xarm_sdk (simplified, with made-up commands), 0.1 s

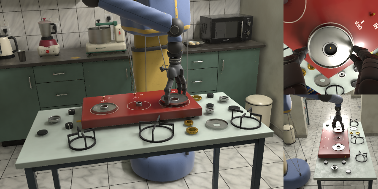R 701 -257 92, 0 0 -100, -52 85 0, 135, tips 0 -82 177, 15 76 179, -15 75 179. Base. Camera 1953 -950 632, -87 35 -34, 39 92 -5
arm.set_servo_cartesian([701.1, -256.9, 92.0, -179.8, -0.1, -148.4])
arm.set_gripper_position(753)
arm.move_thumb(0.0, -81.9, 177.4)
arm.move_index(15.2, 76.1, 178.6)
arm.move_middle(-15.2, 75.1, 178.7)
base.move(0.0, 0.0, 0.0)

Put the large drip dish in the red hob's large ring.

arm.set_servo_cartesian([700.0, -257.2, 87.4, -179.8, 0.0, -148.4])
arm.set_gripper_position(671)
arm.move_thumb(0.0, -66.7, 180.4)
arm.move_index(15.2, 63.0, 180.5)
arm.move_middle(-15.2, 63.2, 180.5)
base.move(0.0, 0.2, 0.0)
